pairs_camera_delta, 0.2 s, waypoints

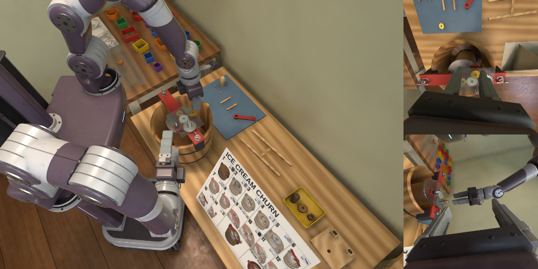R -89 28 793, 3 -86 51, -8 -51 -86, 94. L -26 -117 983, 8 51 86, 35 79 -50, 39. Base. Camera 1078, -8 -51 -86

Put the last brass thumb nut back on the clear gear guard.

R: position x=+1 y=+0 z=+0 rotation rx=-0.1 ry=+0.0 rz=+0.0 | L: position x=+22 y=-36 z=+35 rotation rx=-1.5 ry=-10.8 rz=-18.0 grip=+1 | base forward=+0 left=+0 turn_left=+0.0
